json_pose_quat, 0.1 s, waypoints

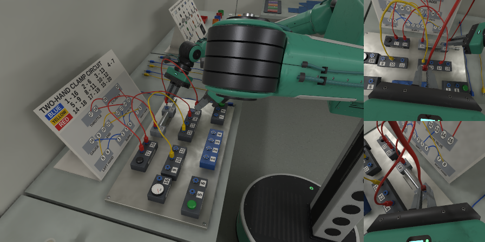R 676 7 90, 30 51 -81, 87 -49 1, 12. L 515 139 184, 59 -5 -81, -8 -100 0, 12. Base. Camera 373 800 684, 23 -73 -65, -96 -29 -1
{"right": {"position": [0.676, 0.007, 0.090], "rotation": [0.153, -0.821, -0.479, -0.269], "gripper": 0.012}, "left": {"position": [0.515, 0.139, 0.184], "rotation": [0.014, 0.950, -0.038, 0.310], "gripper": 0.012}, "base": [0.000, 0.000, 0.000]}

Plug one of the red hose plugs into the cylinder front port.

{"right": {"rotation": [0.154, -0.819, -0.483, -0.268], "gripper": 0.000}, "left": {"position": [0.515, 0.140, 0.184], "rotation": [0.013, 0.950, -0.039, 0.310], "gripper": 0.000}, "base": [0.001, -0.001, -0.001]}
